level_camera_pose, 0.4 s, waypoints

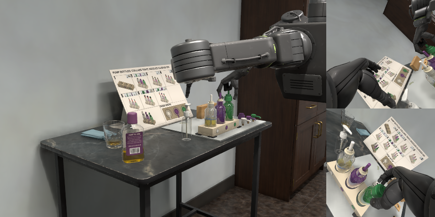R 282 250 1455, 3 100 -1, -90 3 43, 43, tips 13 12 104, 20 67 105, 6 68 105, -8 33 53, -18 34 48. L 84 176 1283, -7 77 64, 9 64 -76, 80, tips 13 7 104, 18 -86 105, 3 -85 106, -11 -86 103, -24 -86 87. Base. Camera 397, 0 20 98, 100 1 0
R570562614503600499410503543043t500500500i500500500m500500500r500500500l500500500 L521544571493577564509564424080t500500500i500500500m500500500r500500500l500500500 B500500500

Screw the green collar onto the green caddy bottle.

R571562614501600500409501458043i500500499r500501502l500500501 Lt501500500
